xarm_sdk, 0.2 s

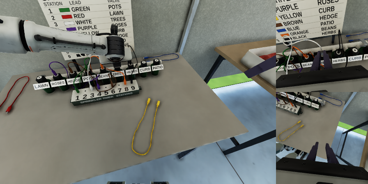R 426 -367 268, 31 15 -94, 43 -90 0, 32. L 662 119 135, 70 17 -69, 24 -97 0, 12. Base. Head 0 50. Camera 147 0 496, 64 0 -76, 0 -100 0
right.set_servo_cartesian([425.7, -367.1, 268.3, -179.9, -20.1, 25.5])
right.set_gripper_position(215)
left.set_servo_cartesian([661.9, 119.3, 135.1, -180.0, -46.1, 13.8])
left.set_gripper_position(77)
base.move(0.0, 0.0, 0.0)
head.move(0.1, 49.8)

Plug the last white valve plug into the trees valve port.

left.set_servo_cartesian([661.9, 119.3, 126.1, -179.9, -46.1, 13.8])
left.set_gripper_position(0)
head.move(0.3, 49.8)
